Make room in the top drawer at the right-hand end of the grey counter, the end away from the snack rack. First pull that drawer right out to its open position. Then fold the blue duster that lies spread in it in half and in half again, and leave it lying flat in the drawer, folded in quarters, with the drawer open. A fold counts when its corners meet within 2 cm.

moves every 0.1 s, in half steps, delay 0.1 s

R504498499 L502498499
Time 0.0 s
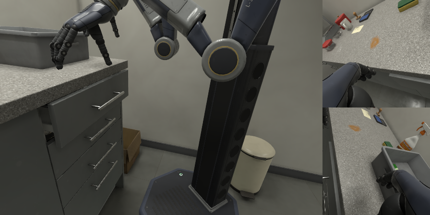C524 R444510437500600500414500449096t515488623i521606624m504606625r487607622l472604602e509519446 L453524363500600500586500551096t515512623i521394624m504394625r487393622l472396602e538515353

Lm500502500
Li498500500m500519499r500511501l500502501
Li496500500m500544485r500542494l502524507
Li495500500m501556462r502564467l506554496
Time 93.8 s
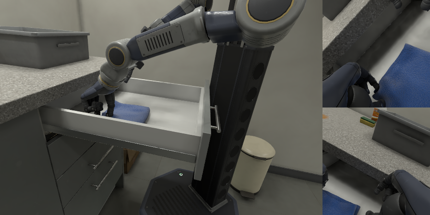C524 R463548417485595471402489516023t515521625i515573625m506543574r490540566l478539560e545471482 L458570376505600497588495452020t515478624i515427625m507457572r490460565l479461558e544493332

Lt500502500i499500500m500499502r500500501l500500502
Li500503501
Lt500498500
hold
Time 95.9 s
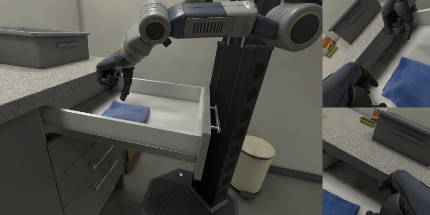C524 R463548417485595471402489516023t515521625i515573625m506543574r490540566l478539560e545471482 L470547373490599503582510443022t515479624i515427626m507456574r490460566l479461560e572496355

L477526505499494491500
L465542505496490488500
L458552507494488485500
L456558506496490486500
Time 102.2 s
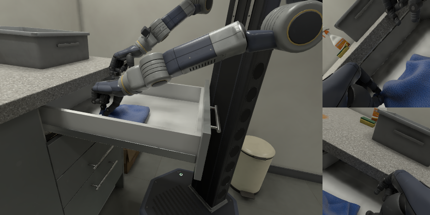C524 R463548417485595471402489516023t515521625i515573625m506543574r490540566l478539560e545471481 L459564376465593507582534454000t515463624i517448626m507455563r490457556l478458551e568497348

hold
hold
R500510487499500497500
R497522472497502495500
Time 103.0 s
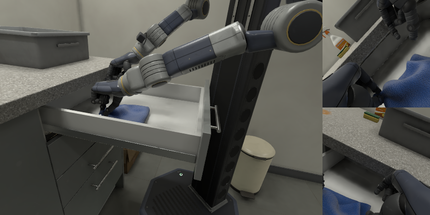C524 R462555409489594469402495518023t515521625i515573625m506543574r490540566l478539560e540478476 L459564376465593508582535454000t515463624i517448626m507455563r490457556l478458551e568497348

R498554476
R499546489
R502532494
R501520496
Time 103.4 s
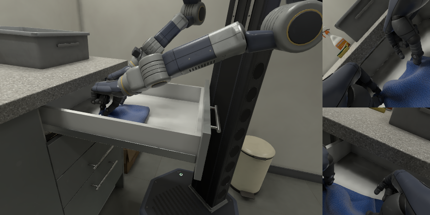C524 R461568403491594467402498519023t515521625i515573625m506543574r490540566l478539560e536485469 L459564376465593508582535454000t515463624i517448626m507455563r490457556l478458551e568497348

R503510499
hold
hold
hold
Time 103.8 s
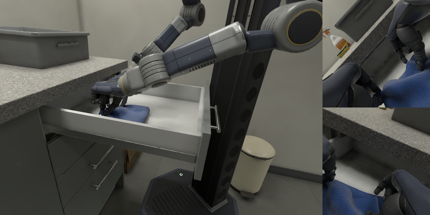C524 R461570402491594467402498519022t515521625i515573625m506543574r490540566l478539560e536485468 L459564376465593508582535454000t515463624i517448626m507455563r490457556l478458551e568497348

Rt500505500i500495500
hold
Rt500505500i500495500
Rt500505500i500495500
Rt500505500i500495500
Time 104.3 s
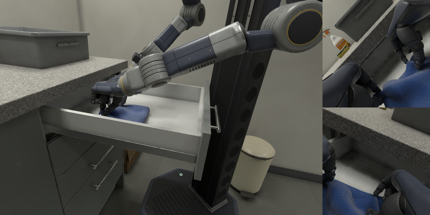C524 R461570402491594467402498519014t515526625i515568625m506543574r490540566l478539560e536485468 L459564376465593508582535454000t515463624i517448626m507455563r490457556l478458551e568497348

Rt500505500i500495500
Rt500505500i500495500
Rt500505500i500495500
Rt499505500i500495500
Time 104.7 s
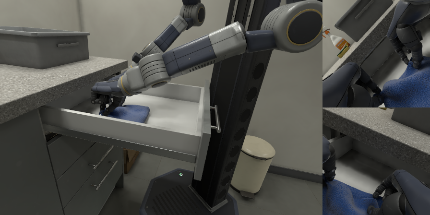C524 R461570402491594467402498519007t515531625i516563626m506543574r490540566l478539560e536485468 L459564376465593508582535454000t515463624i517448626m507455563r490457556l478458551e568497348

Rt500505500i501494500
Rt500505500i501494500
Rt500506500i501494500
Rt500506500i501494500
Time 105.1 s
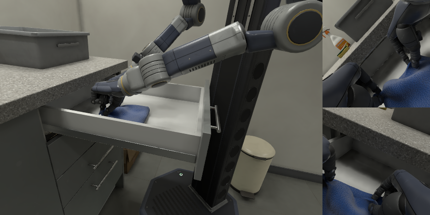C524 R461570402491594467402498519000t515537625i516556626m506544574r490540566l478539560e536485468 L459564376465593508582535454000t515463624i517448626m507455563r490457556l478458551e568497348

Rt500507499i501493499
Rt500509499i501492498
Rt500508499i500495499
Rt502521492i503480492m500500498r500500499l500500499
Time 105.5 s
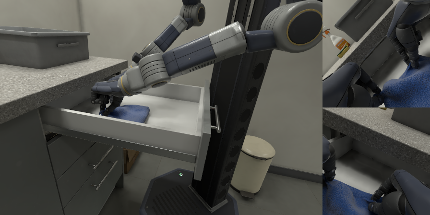C524 R461570402491594467402498519000t515538626i516555627m506544574r490540566l478539560e536485468 L459564376465593508582535454000t515463624i517448626m507455563r490457556l478458551e568497348

Rt504536483i507465482m500500497r500500497l501500497
Rt506545473i509456472m500500497
Rm500500497r500500497
R500498500i509458472m500500497r500500497l501500498
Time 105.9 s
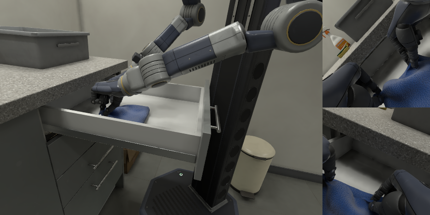C524 R461570402491594467402498519000t515539626i517553626m506544571r490540563l479539557e536485468 L459564376465593508582535454000t515463624i517448626m507455563r490457556l478458551e568497348

R502492501499500502500m500500497l501500498
R504486501501500504500m500500497r500500497l500500498
R506482502502500507500m500500497r500501497l500500498
R506482506503500509500m500500497l500500498
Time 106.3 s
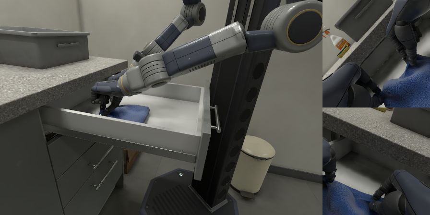C524 R461567403488594467402494519000t515540625i517554626m506544567r490540560l479539554e537484469 L459564376465593508582535454000t515463624i517448626m507455563r490457556l478458551e568497348

R511486512502500511500m500500497r500501497l500501498
R511490516502500511500m500500497l500501498
R511494516502500511500m500501498r500501498
R508496513501500509500m500501498l500501499
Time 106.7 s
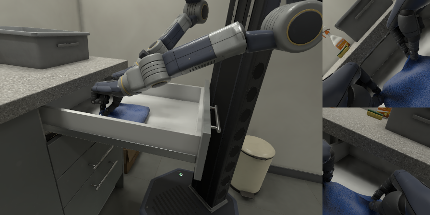C524 R463565405481593469403487519000t515540625i517554626m506544564r490541557l479540552e539482470 L459564376465593508582535454000t515463624i517448626m507455563r490457556l478458551e568497348

R507498511500500506500r500501499l500501499
R504498508501500504500r499501499
R503500503
hold
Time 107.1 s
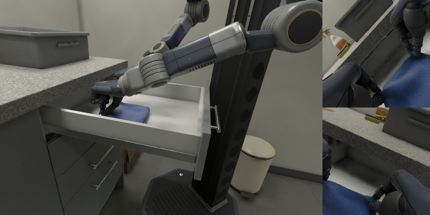C524 R464565407477593470403483519000t515540625i517554626m506545562r490542556l478541551e541481472 L459564376465593508582535454000t515463624i517448626m507455563r490457556l478458551e568497348

Rr500501500
hold
R500500500
R497502501501500503500 L499500502
R495506503502500507500 L497502501
R492508504501500509500 L497502501
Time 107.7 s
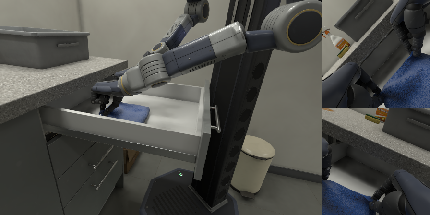C524 R463565408477593470403482519000t515540625i517554626m506545562r490543556l478541551e540481471 L458564376465593508582535454000t515463624i517448626m507455563r490457556l478458551e567497347

R492508504502500507500 L497502501
R495506503503500505500 L497500501
R497502501501500504500
hold
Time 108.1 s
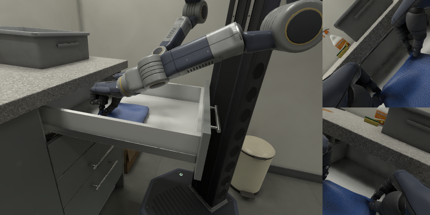C524 R461567408472592472405476519000t515540625i517554626m506545562r490543556l478541551e538483471 L457565376465593508582535454000t515463624i517448626m507455563r490457556l478458551e566497346

L502500501
R502500501
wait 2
Rt505539478i508461476m500500501r500500501 Lt505464481i508538477m500500501r500500501
Rt502518491i503482491m500499505r500499502l500499501 Lt502483492i503517491m500501505r500501502l501501503
Rt500491499i499508499m500498508r500499505l501498505 Lt500507499i499487500m500502508r500501505l501503505
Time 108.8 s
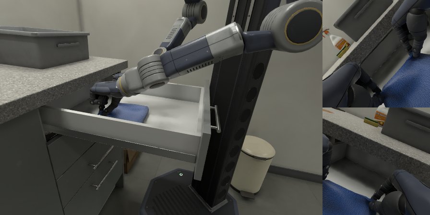C524 R461567408471591472405476519000t515540625i517554626m506545563r490543556l478541551e538483471 L457565376465593508582535454000t515463624i517448626m507455563r490457556l478458551e566497346

Rt499481499i498518499m500500506r500498505l501498508 Lt500515500i498480499m500500506r500502505l500502505
Rt498480499i495520498m500500506r500499504 Lt498518501i495479499m499500506l500501503
Ri497516499m500500505 Li497486499m499500504r500500502l500500502
Rt500495500i499505500m500499503r500500502l500500502 Lt499505500i499496500r500500502
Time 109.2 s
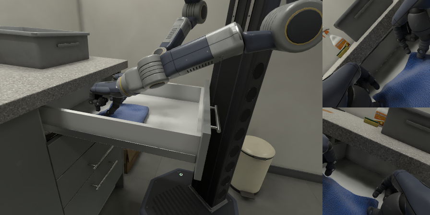C524 R461567408471591472405476519020t515522624i515571625m506544571r490541562l479539558e538483471 L457565376465593508582535454021t515478624i515428625m506456572r490459562l478461556e566497346

Rt500500501m500500502r500500502 Lt500499500i500501500l501500502
Rr500500502 Lm500500501r500500502
Ri500498500r500500502 L502498501r500500502l500500502
R502492501 L502490501
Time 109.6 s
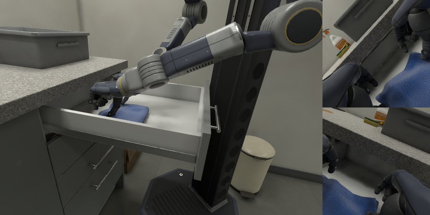C524 R461567408471591472405476519023t515520625i515574625m506543574r490541564l478539560e538483471 L457565376465593508582535454022t515479624i515426625m506457574r490459564l479461558e566497346

R502482501 L504478499l500500501
R506468502r500499501 L508462496r500501501
R510452501 L511448491499502497500
R515442507501500498500 L517440480497502495500
